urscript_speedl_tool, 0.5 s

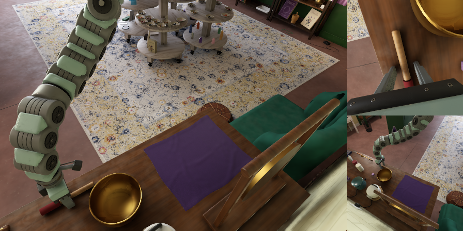R -330 762 297, 0 100 0, 59 0 -81, 48. Base. Camera 775, 4 74 68, 100 -5 0

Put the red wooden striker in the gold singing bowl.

speedl(in_tool([-0.001, 0.001, -0.001, 0.00, 0.00, 0.00]), a=5)
rq_move(255)
set_base([0.000, 0.000, 0.000])
